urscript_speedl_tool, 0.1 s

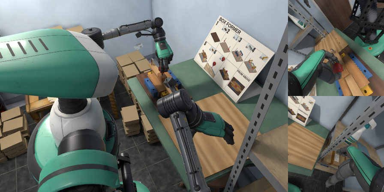R 137 602 409, 0 100 0, 98 0 20, 96, tips 15 -12 123, 21 106 124, 4 106 125, -13 107 122, -28 104 102. L 32 790 988, 0 100 0, -30 0 95, 30, tips 15 -25 124, 24 -70 125, 6 -71 125, -10 -43 56, -22 -42 51. Base. Camera 1743, -6 71 70, 100 8 0

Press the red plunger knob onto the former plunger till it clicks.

speedl(in_tool([0.000, 0.000, 0.000, 0.00, 0.00, 0.00]), a=5) # right
rq_move(0) # right
set_thumb([0.000, 0.000, 0.000]) # right
set_index([0.000, 0.000, 0.000]) # right
set_middle([0.000, 0.000, 0.000]) # right
set_ring([0.000, 0.000, 0.000]) # right
set_little([0.000, 0.000, 0.000]) # right
speedl(in_tool([0.002, 0.002, 0.016, 0.00, 0.00, 0.00]), a=5) # left
rq_move(213) # left
set_thumb([0.000, 0.000, 0.000]) # left
set_index([0.000, 0.000, 0.000]) # left
set_middle([0.000, 0.000, 0.000]) # left
set_ring([0.000, 0.000, 0.000]) # left
set_little([0.000, 0.000, 0.000]) # left
set_base([0.000, 0.000, 0.00])
